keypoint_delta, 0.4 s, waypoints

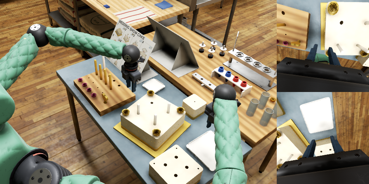R 347 919 795, 0 100 1, 58 1 -81, 49. L -27 926 1086, 0 100 -1, 59 0 -81, 36. Base. Camera 1151, 1 66 75, 100 -1 0

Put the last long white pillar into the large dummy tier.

R501500498499499501499500501 L435495633499501501499501501 B500500500
